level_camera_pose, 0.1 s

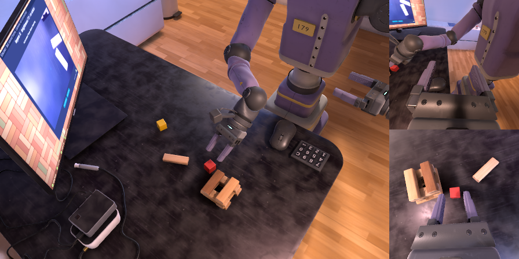R 27 654 439, -58 66 -47, -63 0 77, 35. L 347 492 516, -70 7 71, 71 1 70, 68. Camera 1459, -4 78 62, 100 5 0
R507664360442566453437500577035 L587623379430507571571501570068

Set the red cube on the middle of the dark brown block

R507664360442566453437500578035
